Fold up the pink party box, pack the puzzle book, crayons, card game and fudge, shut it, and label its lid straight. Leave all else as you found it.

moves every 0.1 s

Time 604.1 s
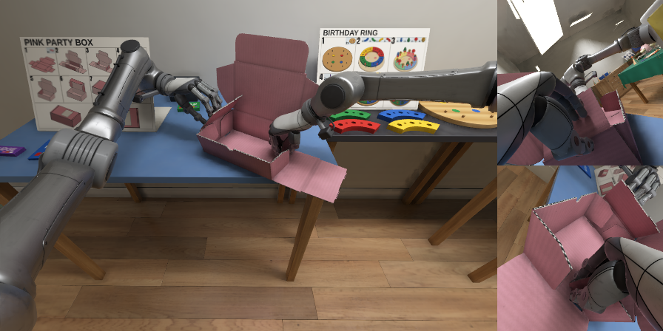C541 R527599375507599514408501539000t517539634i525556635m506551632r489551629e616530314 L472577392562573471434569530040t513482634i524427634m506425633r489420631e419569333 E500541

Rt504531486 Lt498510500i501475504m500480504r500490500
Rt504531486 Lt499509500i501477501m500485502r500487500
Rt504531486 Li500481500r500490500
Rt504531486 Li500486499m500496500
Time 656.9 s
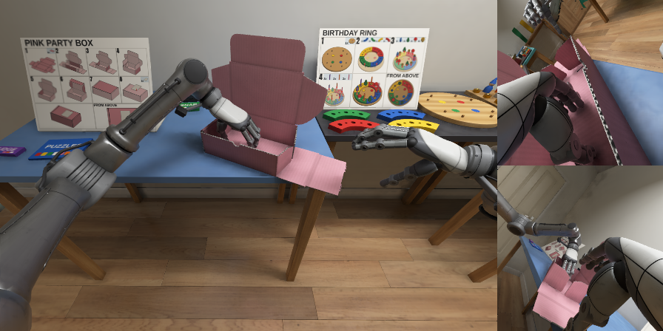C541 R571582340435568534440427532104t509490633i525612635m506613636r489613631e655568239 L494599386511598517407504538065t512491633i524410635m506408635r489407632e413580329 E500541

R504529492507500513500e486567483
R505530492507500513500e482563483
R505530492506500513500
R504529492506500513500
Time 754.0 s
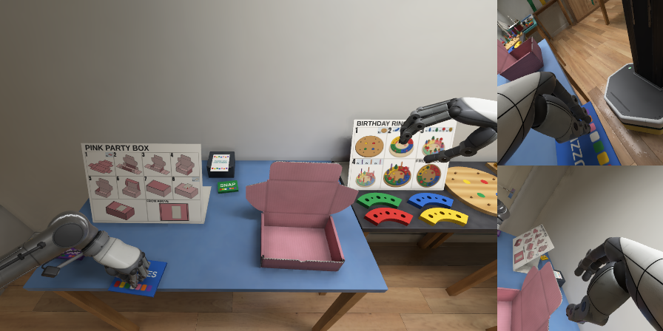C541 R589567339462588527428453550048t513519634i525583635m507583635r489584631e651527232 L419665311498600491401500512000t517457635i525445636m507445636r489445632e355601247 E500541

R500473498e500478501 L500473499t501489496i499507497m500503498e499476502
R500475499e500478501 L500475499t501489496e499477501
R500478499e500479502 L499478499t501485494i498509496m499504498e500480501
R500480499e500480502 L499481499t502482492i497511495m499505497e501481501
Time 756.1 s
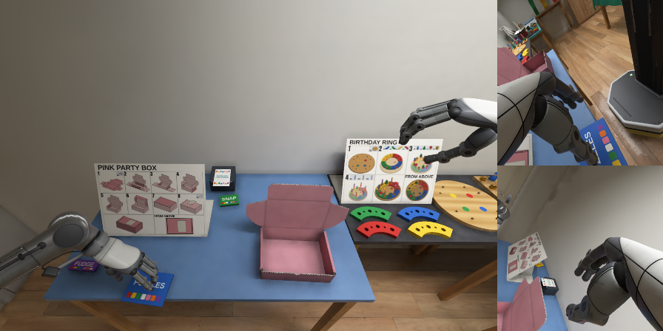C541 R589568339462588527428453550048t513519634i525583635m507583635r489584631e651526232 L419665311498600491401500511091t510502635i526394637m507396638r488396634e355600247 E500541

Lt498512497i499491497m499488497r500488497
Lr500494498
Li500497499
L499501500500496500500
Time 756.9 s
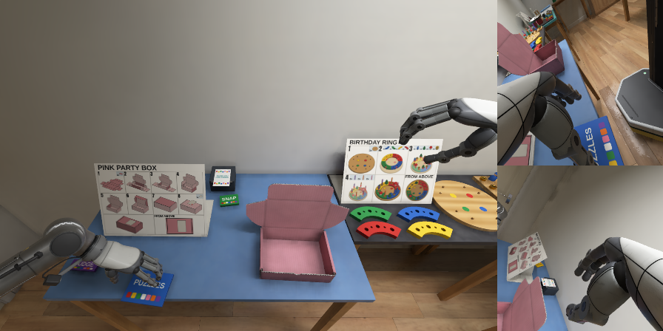C541 R589568339462588527428453550048t513519634i525583635m507583635r489584631e651526232 L419668312500600491400499493104t509510633i525390636m506387635r488387631e355601243 E500541

L500504502501488500500
L500505501500487500500
L500505501500487500500
L499505501501486500500
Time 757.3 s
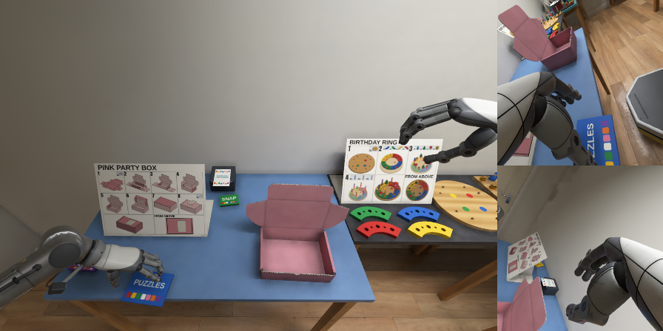C541 R589568339462588527428453550048t513519634i525583635m507583635r489584631e651526232 L419670313502600491403499474104t509510633i525390636m506387635r488387631e356603238 E500541

L499504502501485501500
L499505502501485501500
L499506502501485500500
L500506502501484500500
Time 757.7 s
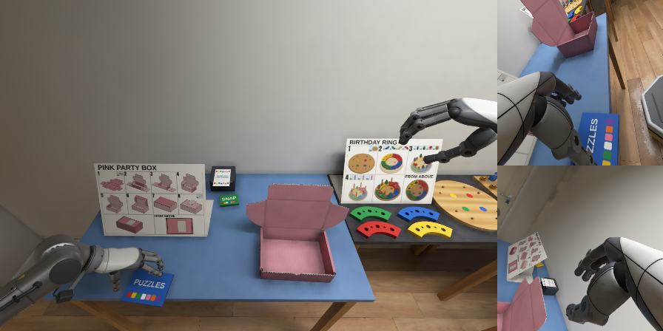C541 R589568339462588527428453550048t513519634i525583635m507583635r489584631e651526233 L419673315504600492412499452104t509510633i525390636m506387635r488387631e358606232 E500541

L500505501501484500500
L500505502501484500500
L499506502501484501500
L499506501501483501500e519522482
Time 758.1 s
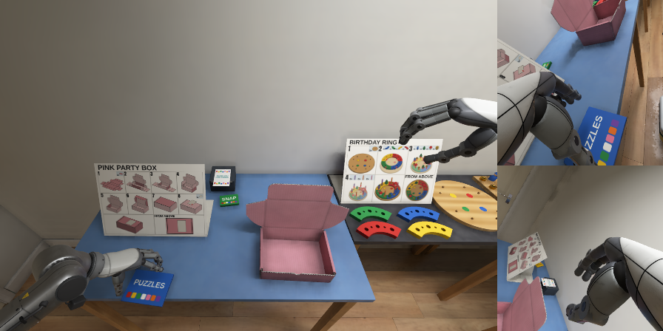C541 R589568339462588527428453550048t513519634i525583635m507583635r489584631e651526233 L418675316505600493427499432104t509510633i525390636m506387635r488387631e363612225 E500541

L500506501501483500500
L500507502501483500500
L500507503501484501500
L500508501500484501500
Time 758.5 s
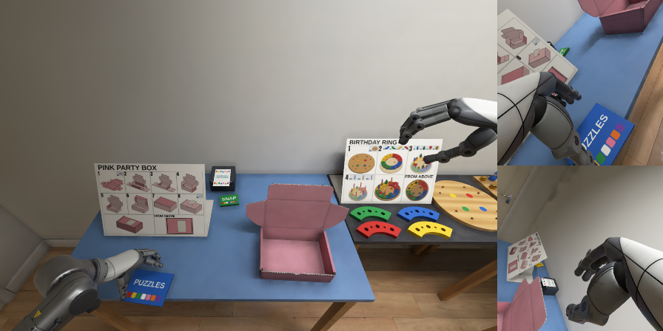C541 R589568339462588527428453550048t513519634i525583635m507583635r489584631e651526233 L418678318507600495446500416104t509510633i525390636m506387635r488387631e372622218 E500541

L500507501500484501500
L500507501501485501500
L500506502501485501500
L500505502501486501500
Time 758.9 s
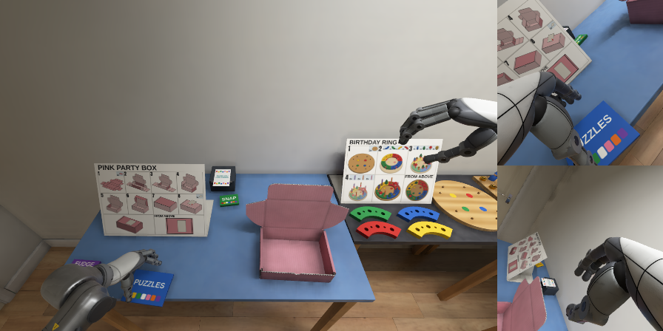C541 R589568339462588527428453550048t513519634i525583635m507583635r489584631e651526233 L418681319507600498468500405104t509510633i525390636m506387635r488387631e383631213 E500541

L500505501500487501500
L500506501500487500500
L500508501501488500500
L500512499500492501500
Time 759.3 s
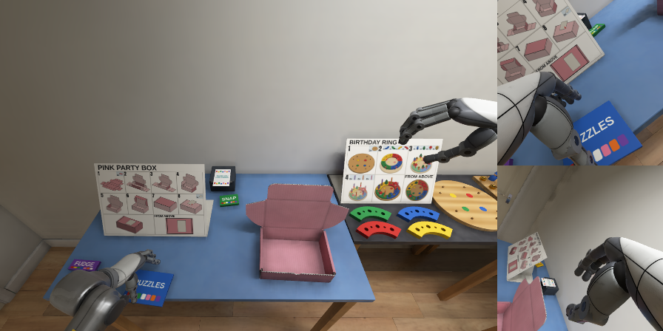C541 R589568339462588527428453550048t513519634i525583635m507583635r489584631e651526233 L418684320508600499486500401104t509510633i525390636m506387635r488387631e394637210 E500541

L500517497500497501500
L500519498
L499518498
L499511499
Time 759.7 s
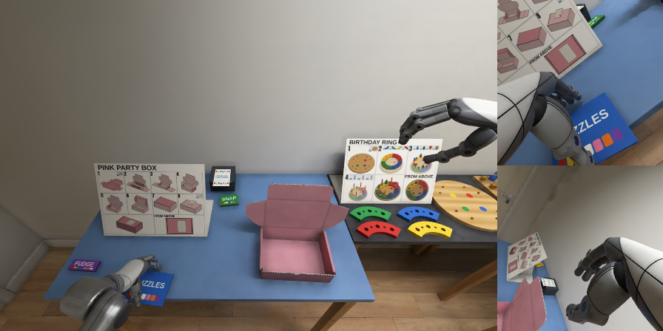C541 R589568339462588527428453550048t513519634i525583635m507583635r489584631e651526233 L419692319507600499487500401104t509510633i525390636m506387635r488387631e398639209 E500541

hold
hold
hold
L499502498
L499504498
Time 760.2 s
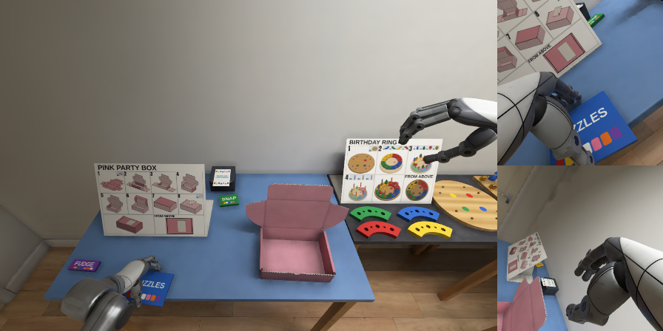C541 R589568339462588527428453550048t513519634i525583635m507583635r489584631e651526233 L419693319507600499487500401104t509510633i525390636m506387635r488387631e399639208 E500541

L499505498
L499504498
L499503497
L499501496
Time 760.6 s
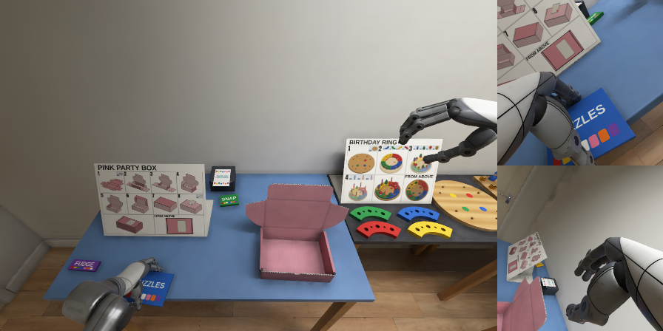C541 R589568339462588527428453550048t513519634i525583635m507583635r489584631e651526233 L418695318507600499487500401104t509510633i525390636m506387635r488387631e399640208 E500541

L499500495
L499500494
L498501493
L498501492
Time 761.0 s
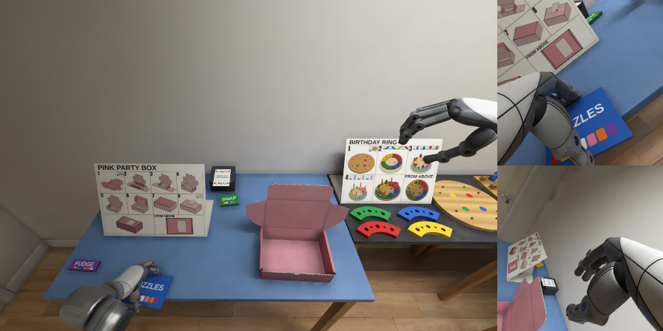C541 R589568339462588527428453550048t513519634i525583635m507583635r489584631e651526233 L418695316507600499487500401104t509510633i525389635m506387635r488387631e399639206 E500541

L498500493i500498499
L498499493
L498499494
hold
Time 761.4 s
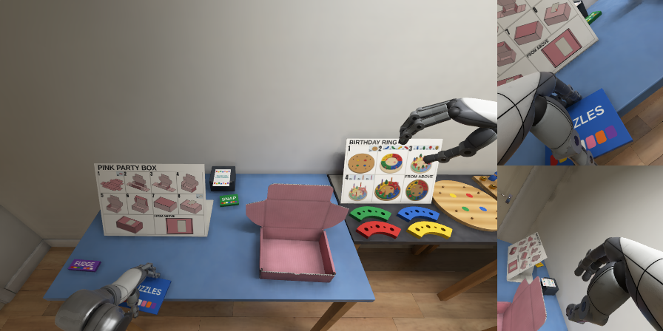C541 R589568339462588527428453550048t513519634i525583635m507583635r489584631e651526233 L418695314507600499487500401104t509510633i525391636m506387635r488387631e399638203 E500541

L499498499
L499495499501499500500
L499491498505499500500
L499488496510499500500
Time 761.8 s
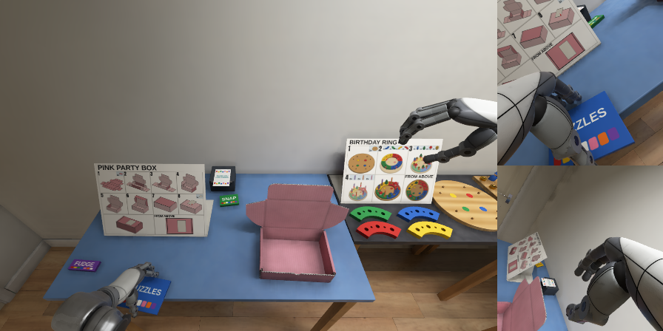C541 R589568339462588527428453550048t513519634i525583635m507583635r489584631e651526233 L417692314507600504488505401104t509510633i524392636m506387635r488387631e400637201 E500541

L499488492514499500500
L498489489515500500500
L498492492510500501500
hold
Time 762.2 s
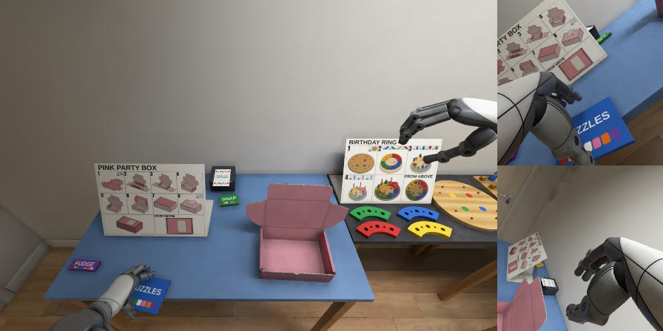C541 R589568339461588528428453550048t513519634i525583635m507583635r489584631e650526234 L417688312506598521488521403104t509510633i524392636m506387635r488387631e405635191 E500541

hold
hold
hold
hold
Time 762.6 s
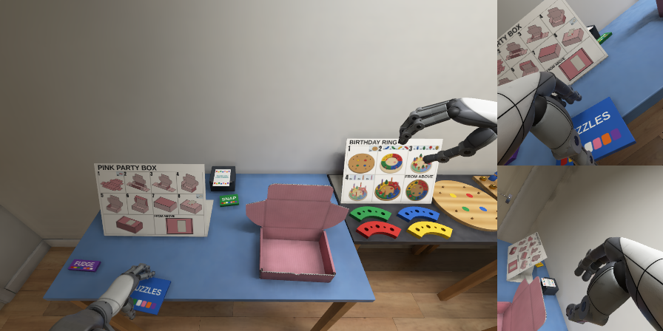C541 R589568339462588527428453550048t513519634i525583635m507583635r489584631e651526233 L417688311506598521488521403104t509510633i524392636m506387635r488387631e405635190 E500541

L499500498
L499500498
hold
hold
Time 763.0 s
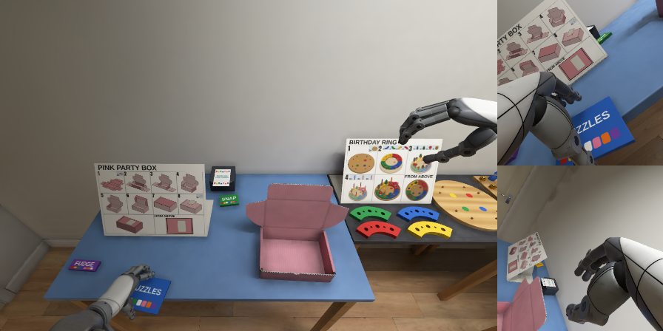C541 R589568339462588527428453550048t513519634i525583635m507583635r489584631e651526233 L417688311506598521488521403104t509510633i524392636m506387635r488387631e405635190 E500541

hold
hold
L498501495504501499500t501495500i500499499m500504500r500504500
L497501492508502499500t501492500i500502499m500507500r500507500
L497501490509501500500t502490500i500505499m500510500r500510500
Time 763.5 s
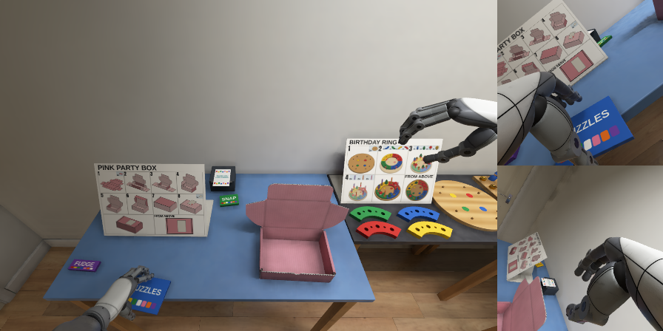C541 R589568339461588527428453550048t513519634i525583635m507583635r489584631e651526233 L416689310507596526487527405096t510505634i524393637m506391635r488391631e405633187 E500541

L497501490509501500500t502490500i500506499m500510500r500510500
L496502489510502499500t502490500i501507499m500511500r500510500
L495502490511502499500t502489500i501509500m501511500r500510500
L495503491511502499500t502489500i500510500m501511500r500511500
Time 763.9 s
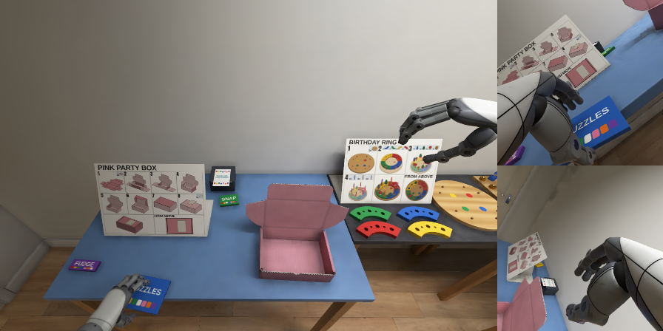C541 R589568339461588527428453550048t513519634i525583635m507583635r489584631e650526233 L415689307508591540485541410072t512492633i525403635m506405635r489404631e405629181 E500541

L495505491511502499500t502489501i500510500m500511500r500511500
L497507492512501498500t502489501i500511500m500511500r500511500
L498509493512500498500t501491500i500511500m500510500r500510500
L499510495512500498500t500498500i500505500m500505500r500505500
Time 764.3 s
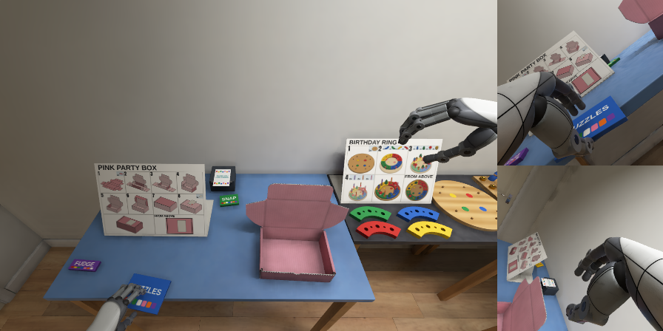C541 R589568339462588527428453550048t513519634i525583635m507583635r489584631e651526233 L414691304511583555484556419044t514478634i525417636m507419635r489418631e404627179 E500541

L500510496513500497500t500498500i500505500m500503500r500504500
L500510496512500497500t500498500i500502500m500501500
L499510496511500498500t501489498i499507499m500503499r500501500
L499509497511500498500t500499500i500501500m499500500
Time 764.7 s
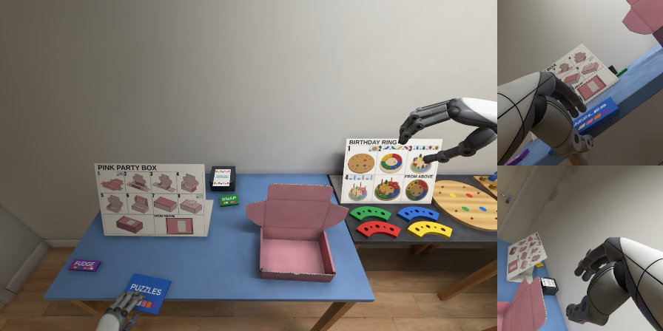C541 R589568339462588527428453550048t513519634i525583635m507583635r489584631e651526233 L414695303514571569487571430036t515474634i525422635m507422635r489422631e404628181 E500541

L498508499511500498500m500500501
L499506503510500498500m500500501
L501504507509500498500
L502503508508500498500
